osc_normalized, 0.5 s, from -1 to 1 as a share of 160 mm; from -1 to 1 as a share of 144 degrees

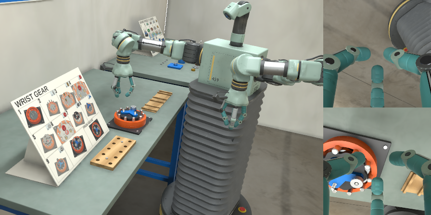R 413 -377 115, 0 0 -100, -100 4 0, 38, tips 0 -27 147, 24 13 146, -24 14 147. L 409 165 141, 0 0 -100, -16 -99 0, 21, tips 0 18 146, 16 -9 147, -16 -9 147. Base. Camera 1569 496 676, -80 -45 -39, -52 84 11

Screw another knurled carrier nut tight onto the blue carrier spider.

[-0.060, -0.748, -0.046, -0.002, 0.001, 0.296, 0.46, 0.000, 0.000, 0.000, 0.000, 0.000, 0.000, 0.000, 0.000, 0.000, -0.001, -0.003, 0.001, 0.000, 0.000, 0.000, 0.71, 0.000, 0.000, 0.000, 0.000, 0.000, 0.000, 0.000, 0.000, 0.000, 0.000, 0.000, 0.000]
